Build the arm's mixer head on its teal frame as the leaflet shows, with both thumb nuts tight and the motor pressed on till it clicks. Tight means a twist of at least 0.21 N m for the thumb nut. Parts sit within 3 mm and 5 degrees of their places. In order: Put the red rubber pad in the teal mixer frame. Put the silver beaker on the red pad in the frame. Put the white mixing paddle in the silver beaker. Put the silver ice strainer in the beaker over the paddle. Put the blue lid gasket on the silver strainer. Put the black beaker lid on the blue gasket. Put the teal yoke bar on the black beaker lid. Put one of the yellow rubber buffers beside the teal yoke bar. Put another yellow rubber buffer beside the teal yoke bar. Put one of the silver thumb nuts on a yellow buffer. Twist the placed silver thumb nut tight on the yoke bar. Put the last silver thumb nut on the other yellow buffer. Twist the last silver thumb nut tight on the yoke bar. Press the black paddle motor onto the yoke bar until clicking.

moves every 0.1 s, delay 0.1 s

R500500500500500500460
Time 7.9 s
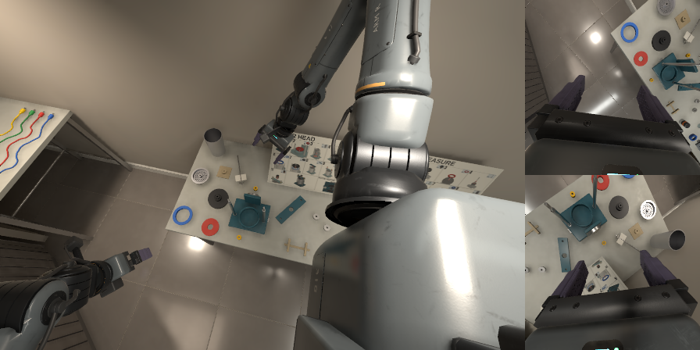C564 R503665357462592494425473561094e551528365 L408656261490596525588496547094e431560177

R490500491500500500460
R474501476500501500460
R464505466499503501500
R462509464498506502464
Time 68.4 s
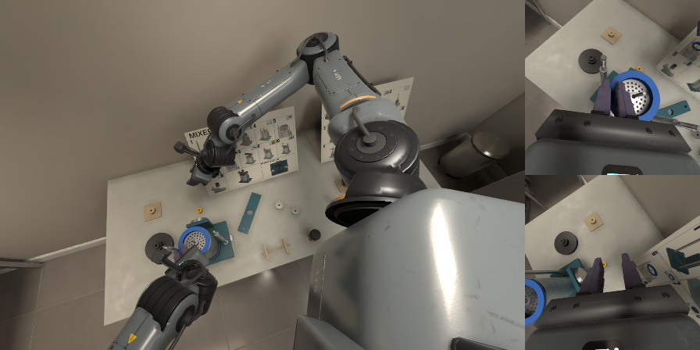C564 R440660326441581506510500600034e536584372 L439665268450574545569502572013e432578180

hold
hold
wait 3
L500488500
L500474499500500500532e499485500
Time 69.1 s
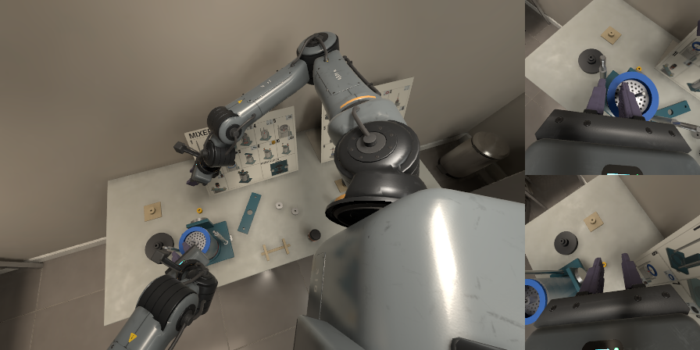C564 R440660326441581506510500600034e536584372 L439665268450574545569502572026e432578181

L499462496500502500500e498476493
L498454492501504501500e497470483
L496450491501504501500e499468479
L492451493501504500500e501467475
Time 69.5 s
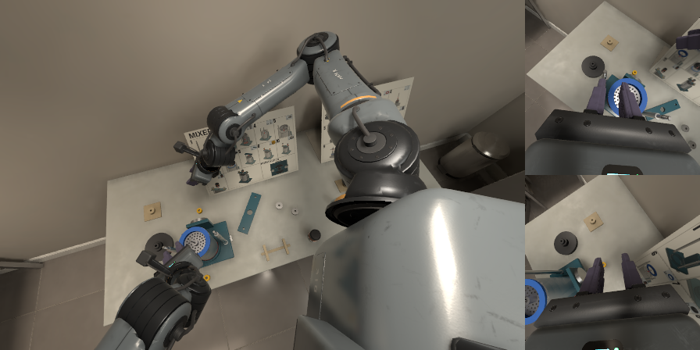C564 R440660326441581506510500600034e537584372 L439649267451573547571502570030e431568177

L482456499501504500500
L471462504501504500500
L462473510501503500500
L456485516501502500500
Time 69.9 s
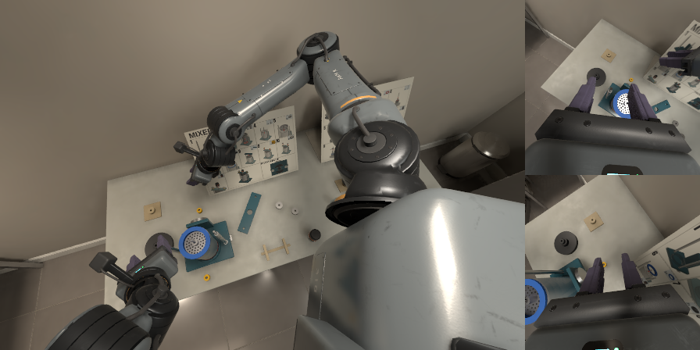C564 R440660326441581505510500600034e537584372 L431629266454573551575501566058e432557165

L454496519501502501500
L454505519e499507504
L458517517
L464528515501501500500
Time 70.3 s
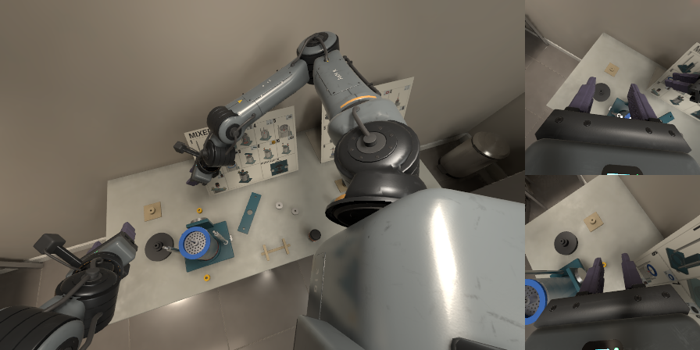C564 R440660326441581506510500600034e536584372 L411626273455572553577501564058e432558164

L475540511
L485548506
L494552503
L499553501501501501500
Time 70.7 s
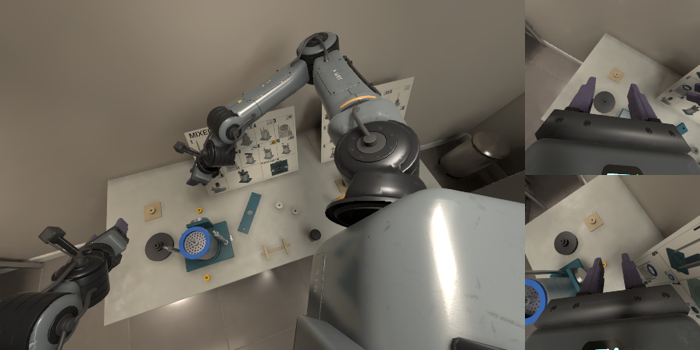C564 R440660326441581506510500600034e536584372 L399642278456572554578500563058e431569169

L501554500e502527506
L501554499500501500500
L501553500
L502553500
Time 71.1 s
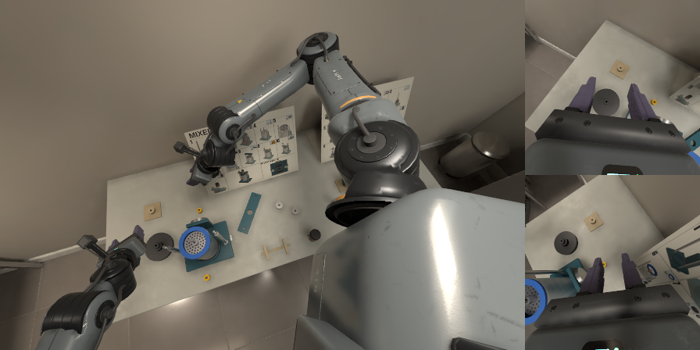C564 R440660326441581506510500600034e536584372 L398665279456571555579501562058e432581172

L502553499501501500500
L502551499
L501540499
L502528500
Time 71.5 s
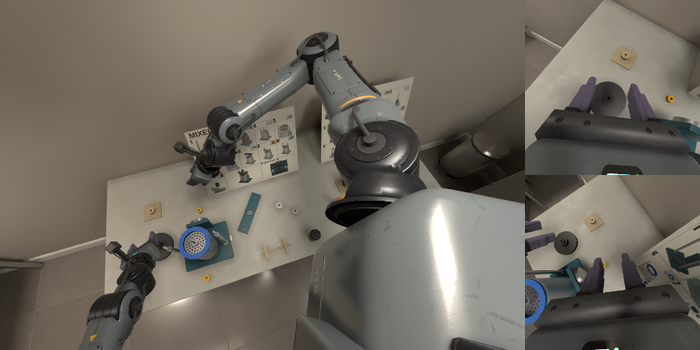C564 R440660326441581506510500600034e536584372 L398688279457571556580500561058e435595177

L501515500
hold
hold
hold
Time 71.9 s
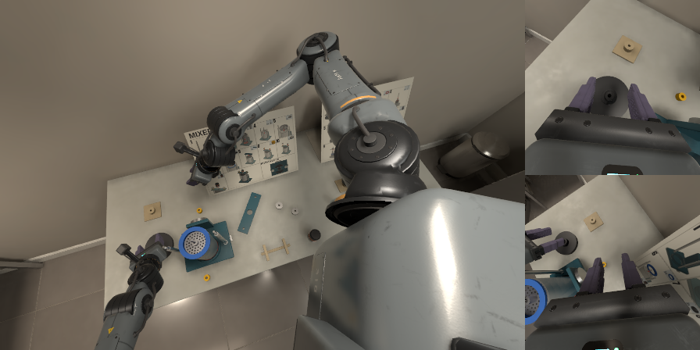C564 R440660326441581506510500600034e536584372 L399696279457571556580500561058e437600179

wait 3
L500513499500501500500
L500526499
L502527499
L501520500
